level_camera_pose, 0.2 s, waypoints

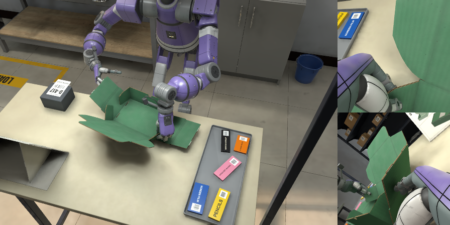R -293 1022 1151, 93 14 -33, -35 7 -94, 96, tips 15 -12 123, 21 104 125, 4 107 125, -13 107 121. L -62 1056 826, -28 92 27, -33 -35 88, 0, tips 16 -40 124, 21 -53 126, 5 -51 124, -13 -47 121. Base. Camera 1916, -1 74 67, 100 2 0
R427755538593514467465507406096t500500500i500500500m500500500r500500500 L485764457472592527467465588000t500500500i500500500m500500500r500500500 B500500500

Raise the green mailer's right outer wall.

R427755538593513467465507406096i501503499m500499500 L486764458466592516470473591000t503470484i498523489m500506497r501503499
